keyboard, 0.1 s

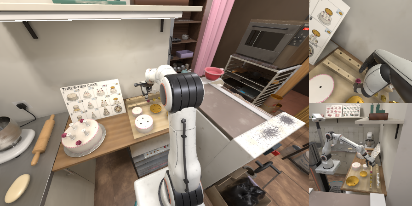R -84 565 725, -1 100 -1, -37 1 93, 25, tips 22 34 177, 22 99 178, 9 61 105, -14 57 94, -30 56 85. Base. Camera 1599, 0 66 75, 100 0 0

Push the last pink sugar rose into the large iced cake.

> d7 f6 w7 x1
